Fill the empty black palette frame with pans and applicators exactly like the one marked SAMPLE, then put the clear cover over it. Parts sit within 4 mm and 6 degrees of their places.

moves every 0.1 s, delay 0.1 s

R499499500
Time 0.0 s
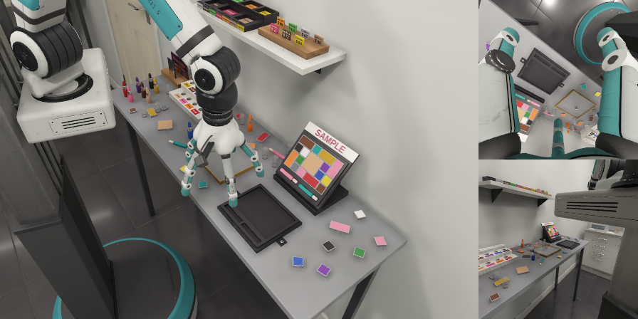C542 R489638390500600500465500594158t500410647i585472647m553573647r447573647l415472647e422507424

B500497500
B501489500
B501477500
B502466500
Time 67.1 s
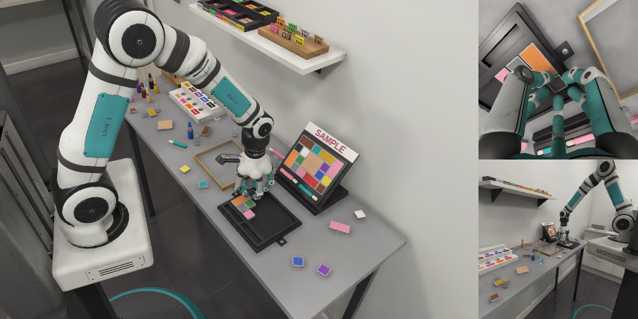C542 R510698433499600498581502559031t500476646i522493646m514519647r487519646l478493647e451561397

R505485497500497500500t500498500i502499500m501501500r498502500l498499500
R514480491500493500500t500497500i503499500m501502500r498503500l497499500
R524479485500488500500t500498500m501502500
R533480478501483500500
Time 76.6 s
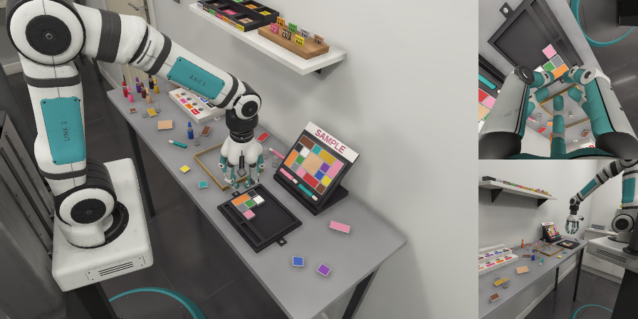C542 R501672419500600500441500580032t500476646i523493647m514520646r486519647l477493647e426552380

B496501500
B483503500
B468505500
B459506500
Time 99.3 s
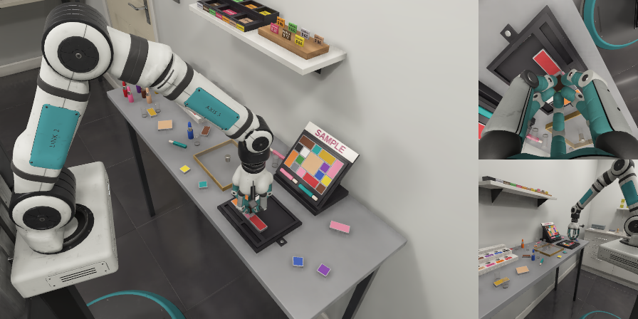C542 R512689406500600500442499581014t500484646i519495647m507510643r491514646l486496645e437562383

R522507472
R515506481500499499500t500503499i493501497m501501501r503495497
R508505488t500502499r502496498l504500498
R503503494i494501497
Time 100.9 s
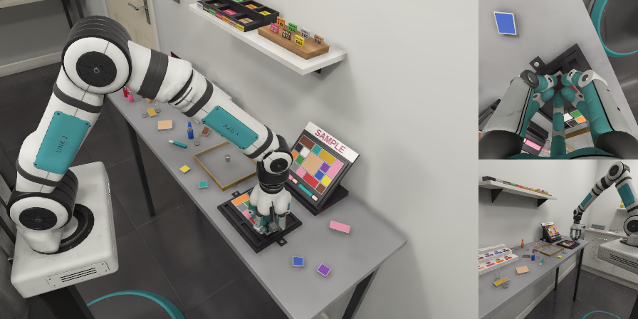C542 R519693397500600500441500580015t500484646i519495647m508511644r491514646l485496645e443565381

R499508500495500496500i495500498r502497498
R500510501495500496500
R500507501
R498504501
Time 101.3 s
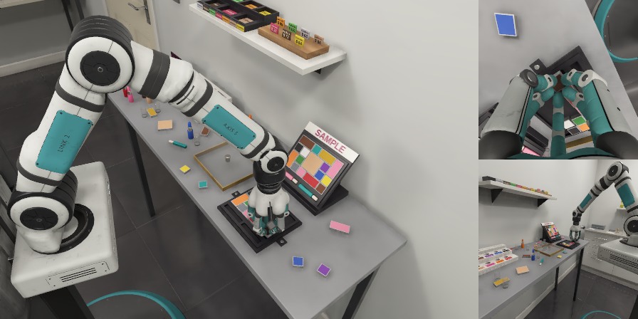C542 R520697397504600495441507580016t500483646i519495647m508511644r491513646l485496645e444565382

R495501502
R495500501501500500500
R497501499503500501500
R500503497503500502500
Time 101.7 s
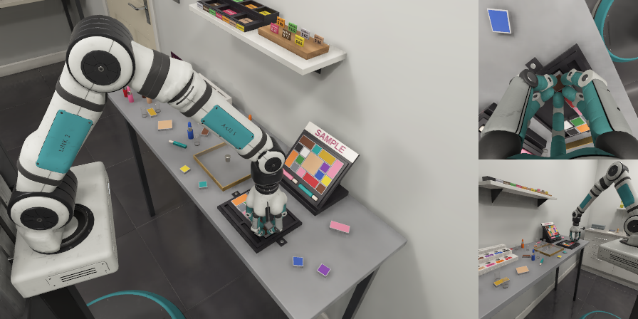C542 R518697398504600497441505580016t500483646i519495647m509512645r491513646l485496645e443565382

R502502497502500502500
R501501498i496501498m501501500r501498499l502500499
Rt500498500i499500499m503504501r499501500l498499500
R499499499t500494501i503498500m505507502r496505501l494497501
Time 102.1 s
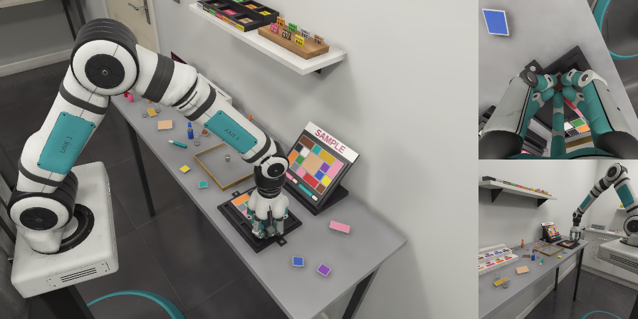C542 R519698397502600498441502580017t500483646i519495647m509512645r490513646l485496645e445566382

Rt500493501i504498500m505507502r496506501l492497501
hold
hold
Rr499501500
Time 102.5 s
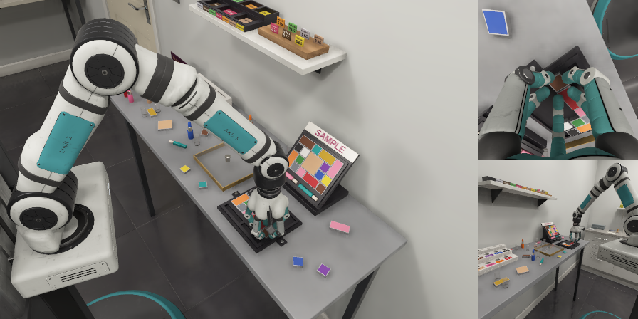C542 R519698397502600498441502580031t500476647i522493647m514519647r487519647l478493646e445566382

hold
hold
R498493501
R495486504501501500500t500498500i502499500m501501500r499502500l498499500
R487482512501502500500t500495500i505498500m503504500r497504500l495498500
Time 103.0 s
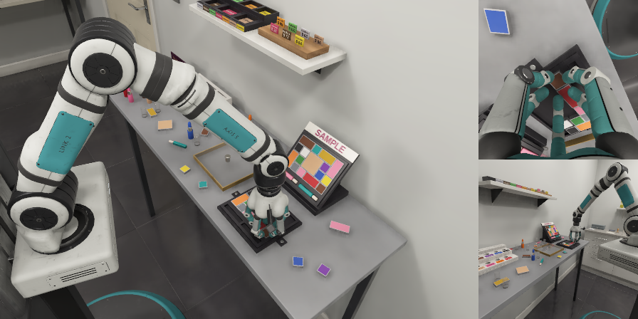C542 R518695398502600499441502581032t500476647i523493647m514519647r486519647l477493646e443565382

R479482521500503500500t500492500i508497500m505507500r495507500l492497500
R473484530500504500500t500490500i510497500m506509500r494509500l490497500
R468487536500504501500t500489500i511496500m507510500r493510500l489497500
R466490540500505501500t500489500i512496500m507510500r493510500l489496500
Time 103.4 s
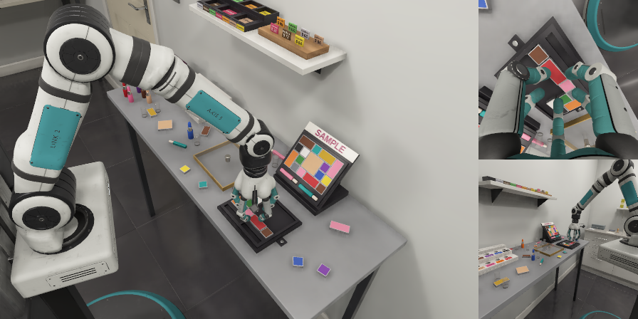C542 R507689411502600498446502584053t500465647i532489647m520528647r480528647l467489646e433560384

R467493542501505500500t500489500i511496500m507509500r493509500l489496500
R466495540501505500500
R465496538501505501500
R466497538501505501500i502500500
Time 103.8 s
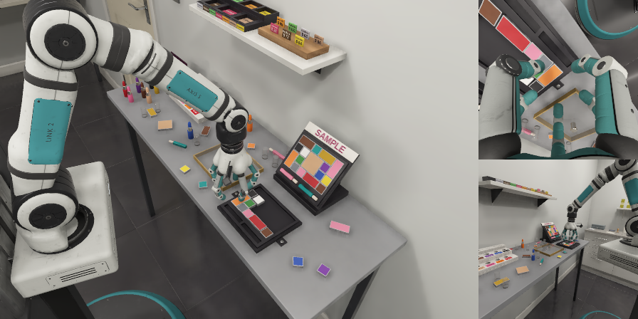C542 R491687429502600498452502588075t500454647i543486647m527536647r474536647l457486646e425557389

R467498538501505501500l499500500
R466498539501505501500
R466498540501505501500
R466499540501504500500
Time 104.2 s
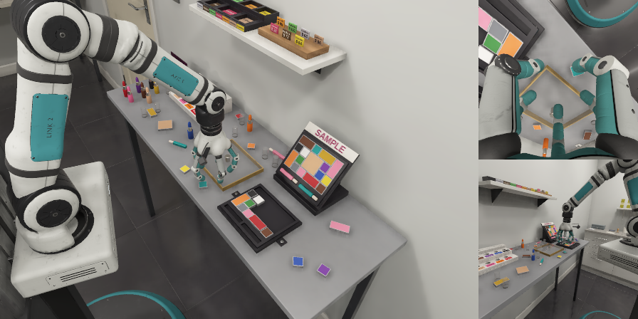C542 R476686447501600499460502591076t500454647i543486647m527537647r473537647l456486646e420557393

R466499541501504500500
R467499543501505501500
R468499544501506501500
R467499542501505501500
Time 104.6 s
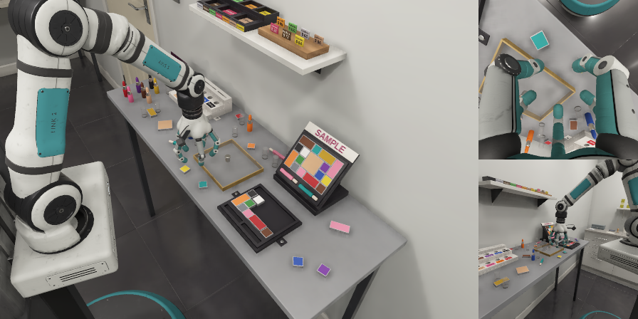C542 R462686466501600499467502594076t500454647i544486647m527537647r473537647l456486646e417559401

R467498540501505501500
R467498541502506501500
R467499542501506501500
R468501543501505500500
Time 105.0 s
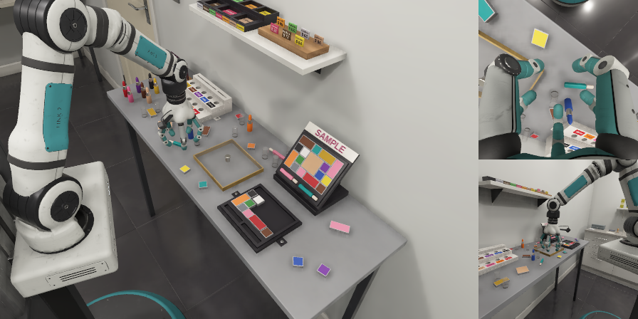C542 R447686485500600499475501597076t500454647i544486647m527537647r473537647l456486646e414562410

R470502543501505500500
R471503543501505501500
R472504544501505501500
R476505544501504500500
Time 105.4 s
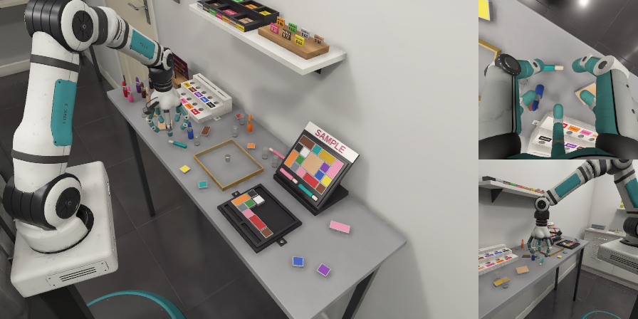C542 R434688505500600499483501598076t500454647i544486647m527537647r473537647l456486646e411569422

R480506543
R485508538
R489508532501499501500
R493506521501498501500
